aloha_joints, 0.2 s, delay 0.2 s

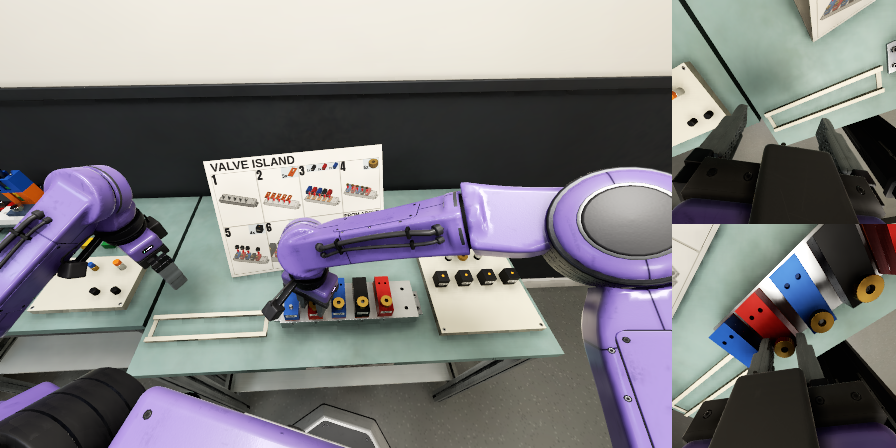R joints 119 -9 65 96 -40 -72 123, 344 124 79, 0 0 -100, -22 -98 1, 31. L joints 135 115 62 132 -35 -147 62, 311 437 148, 0 0 -100, -32 -95 0, 92. Torso joints 716. Base. Head 14 49. Camera 126 20 610, 64 16 -75, 25 -97 0
[2.362, 2.007, 1.081, 2.307, -0.608, -2.562, 1.074, 0.98, 2.079, -0.154, 1.135, 1.681, -0.704, -1.255, 2.150, 0.33, 0.716, 0.000, 0.000, 0.000, 0.249, 0.848]

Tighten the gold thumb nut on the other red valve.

[2.358, 2.004, 1.088, 2.307, -0.601, -2.565, 1.078, 0.98, 1.885, -0.079, 1.278, 1.682, -0.854, -1.471, 1.301, 0.33, 0.715, 0.000, 0.000, 0.000, 0.249, 0.848]
